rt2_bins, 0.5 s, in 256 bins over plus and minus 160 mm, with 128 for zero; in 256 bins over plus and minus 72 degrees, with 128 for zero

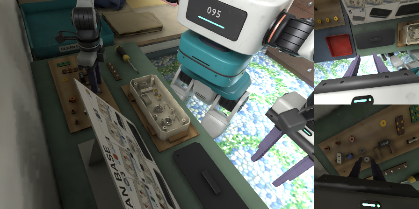R 461 -235 33, 0 0 -100, -79 -61 0, 35. L 438 360 189, 0 0 -100, -33 -94 0, 50. Base. Camera 765 289 583, -54 -40 -74, -67 74 9

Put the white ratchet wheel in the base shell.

0 129 128 122 128 128 128 186 128 128 128 128 128 128 156 128 128 128
